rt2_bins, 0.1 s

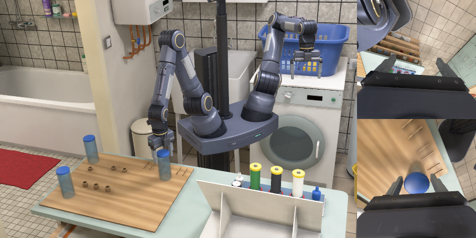R 156 -445 121, 0 0 -100, -20 98 0, 74. L 247 280 353, 17 -11 -98, 56 83 0, 110. Base. Camera 1595 -1024 1125, -80 37 -47, 46 89 -8

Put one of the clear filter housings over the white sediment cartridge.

0 128 128 128 128 128 128 145 128 128 128 128 128 128 0 128 128 128
